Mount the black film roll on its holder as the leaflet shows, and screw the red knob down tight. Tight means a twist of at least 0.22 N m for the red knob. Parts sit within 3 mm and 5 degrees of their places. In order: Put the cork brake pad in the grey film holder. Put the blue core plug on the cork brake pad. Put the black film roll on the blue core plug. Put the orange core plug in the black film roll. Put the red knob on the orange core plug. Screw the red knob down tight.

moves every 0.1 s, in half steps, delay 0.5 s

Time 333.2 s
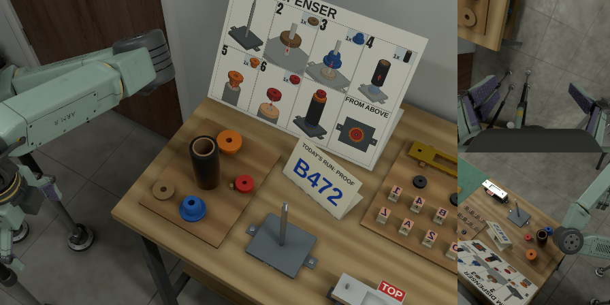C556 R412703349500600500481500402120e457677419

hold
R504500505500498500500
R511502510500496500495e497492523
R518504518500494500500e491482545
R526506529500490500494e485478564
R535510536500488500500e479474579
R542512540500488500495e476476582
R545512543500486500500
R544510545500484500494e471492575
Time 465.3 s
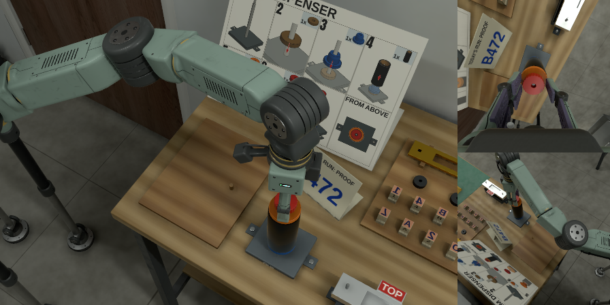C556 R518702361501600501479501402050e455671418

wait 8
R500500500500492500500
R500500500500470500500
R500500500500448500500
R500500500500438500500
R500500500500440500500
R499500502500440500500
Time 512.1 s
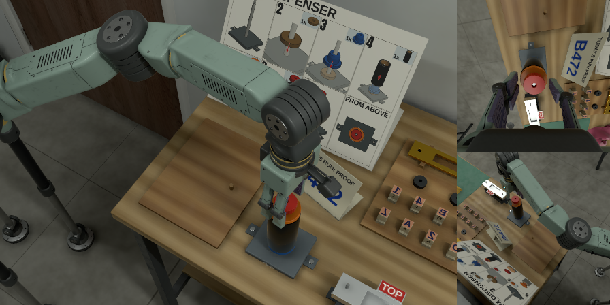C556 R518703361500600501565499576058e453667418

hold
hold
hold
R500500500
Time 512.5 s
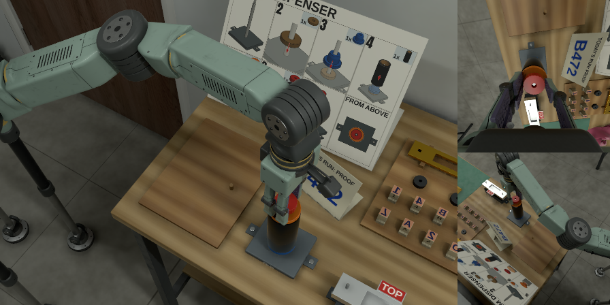C556 R518703361500600501565499576039e453667418

hold
hold
hold
hold
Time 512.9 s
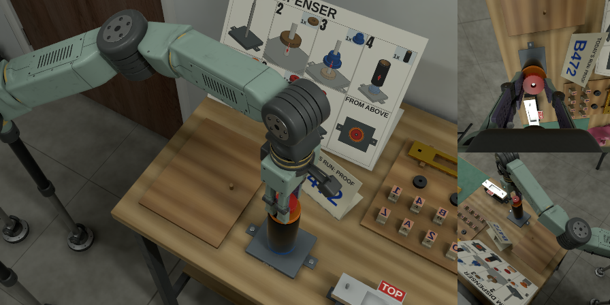C556 R518703361500600501565499576038e453667418

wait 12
R500500500500506500500
R500500500500514500500
R500500500500520500500
R500500500500520500500
R500500500500494500500
hold
hold
hold
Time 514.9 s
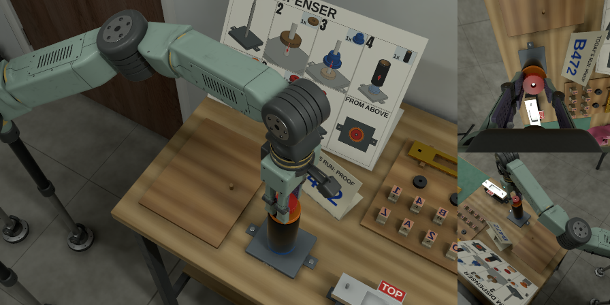C556 R518703361500600501568499573038e453667418

hold
R500500500500498500520
hold
hold
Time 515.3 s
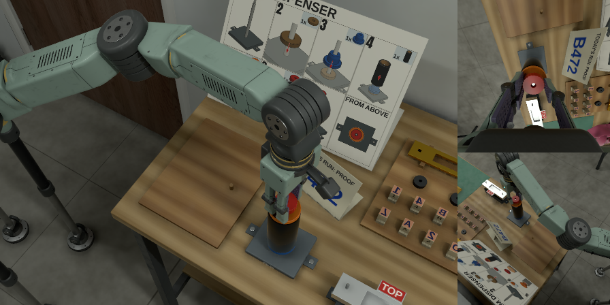C556 R518703361500600501569499572038e453667418

hold
hold
hold
hold
hold
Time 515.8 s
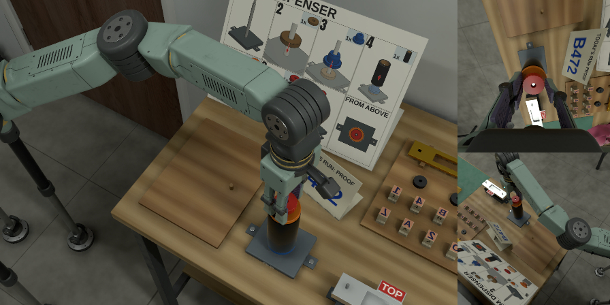C556 R518703361500600501569499572047e453667418

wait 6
R500492500500500500504
R500482500500500500512
R498470499
R498460499500500500516
R496456500
R488458501500500500517
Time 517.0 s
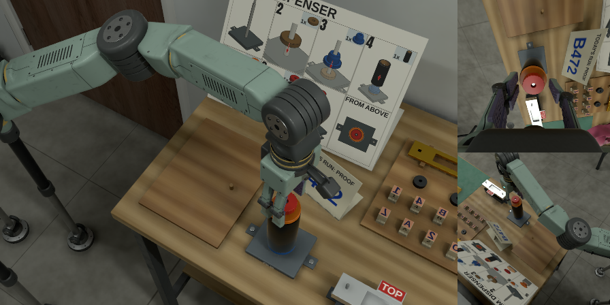C556 R518703361500600501569499573058e453667418

R476466499
R462478499500500500517
R454486499
R445488497500500500516
